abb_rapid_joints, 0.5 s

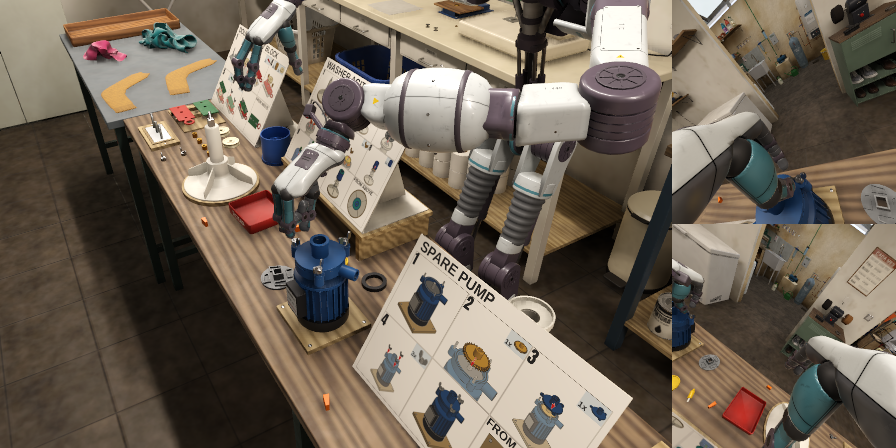R joints 80 61 -60 126 -124 85 -121, 618 -237 373, 0 0 -100, 100 0 0, 119, tips 21 -13 152, 30 130 154, 6 130 154. L joints 90 39 -89 97 39 -74 79, 801 138 229, 8 2 -100, -97 -22 -9, 5, tips 22 -39 152, 24 -74 154, 9 -55 92. Torso joints 551. Base. Camera 1249 901 879, -47 -66 -59, -81 59 -2
T_ROB_R: MoveAbsJ [79.6,61.2,-60.4,125.6,-124.3,85.4,-121.5], vmax, fine, tool0;
T_ROB_R: g_MoveTo 119.0;
T_ROB_R: Set_thumb [21.3,-13.5,151.9];
T_ROB_R: Set_index [30.0,129.6,153.6];
T_ROB_R: Set_middle [5.7,130.2,154.5];
T_ROB_L: MoveAbsJ [89.8,38.9,-89.4,97.1,39.2,-73.8,79.4], vmax, fine, tool0;
T_ROB_L: g_MoveTo 5.2;
T_ROB_L: Set_thumb [21.9,-38.9,152.4];
T_ROB_L: Set_index [24.2,-74.2,153.6];
T_ROB_L: Set_middle [8.5,-54.6,92.3];
Set_torso [550.6];
Set_base [0.0,0.0,0.0];

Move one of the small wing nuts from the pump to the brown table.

T_ROB_L: MoveAbsJ [88.8,39.3,-90.7,96.4,38.1,-70.4,78.7], vmax, fine, tool0;
T_ROB_L: g_MoveTo 9.1;
T_ROB_L: Set_thumb [21.4,-37.0,153.2];
T_ROB_L: Set_index [23.2,-78.4,154.7];
T_ROB_L: Set_middle [8.5,-54.8,92.8];
Set_base [0.0,0.1,0.0];
